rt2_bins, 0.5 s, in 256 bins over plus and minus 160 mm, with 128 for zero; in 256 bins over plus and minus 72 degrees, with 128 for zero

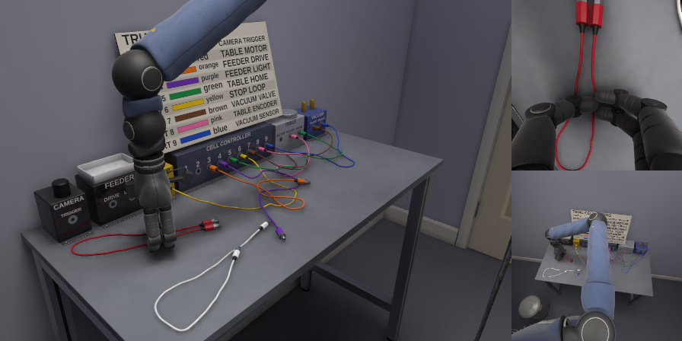R 785 -53 3, 0 -1 -100, -71 71 -1, 0, tips 0 -9 159, 15 7 161, -15 7 160. Camera 329 552 505, 33 -85 -41, -93 -36 0

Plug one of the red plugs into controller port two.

0 122 147 139 128 128 142 255 128 133 125 128 125 126 128 124 126
